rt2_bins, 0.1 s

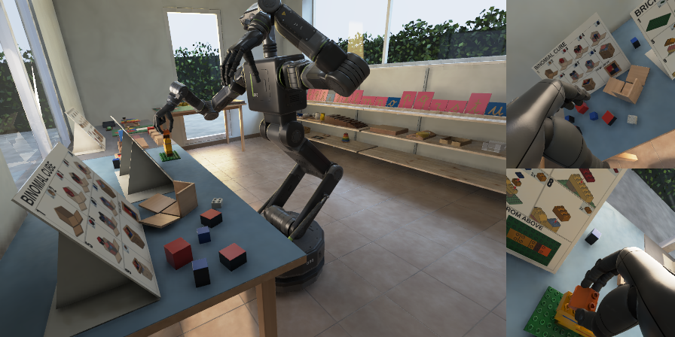R 487 -304 895, 0 0 -100, 99 -13 0, 25, tips 15 25 124, 24 66 126, 6 66 125, -10 42 56, -22 42 51. L 377 342 1127, 0 0 -100, -100 0 0, 96, tips 15 12 123, 21 -106 124, 4 -106 125, -13 -107 122, -28 -104 102. Base. Camera 793 1081 1146, -48 -81 -34, -85 53 -6

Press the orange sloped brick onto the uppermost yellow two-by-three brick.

0 128 128 128 128 128 128 228 128 128 128 128 128 128 128 128 128 128 128 128 128 128 128 128 128 128 128 128 128 0 128 128 128 128 128 128 128 128 128 128 128 128 128 128 128 128 128 128
